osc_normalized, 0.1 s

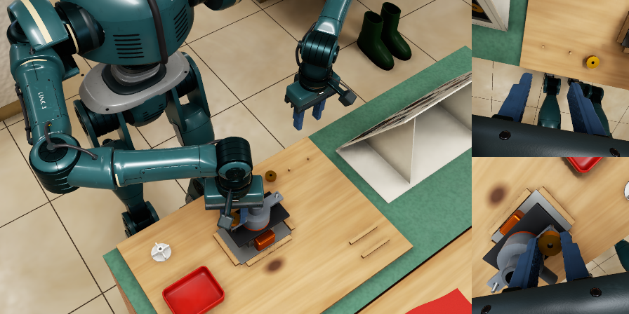R 513 -59 137, 0 0 -100, -52 -86 0, 25. L 415 211 173, 0 0 -100, -1 -100 0, 44. Base. Camera 959 -367 1103, -48 34 -81, 57 82 0

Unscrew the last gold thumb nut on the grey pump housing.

[0.000, 0.000, 0.000, -0.001, 0.001, 0.338, 0.68, 0.000, 0.000, 0.000, 0.000, 0.000, 0.000, 0.20, 0.000, 0.000, 0.000]
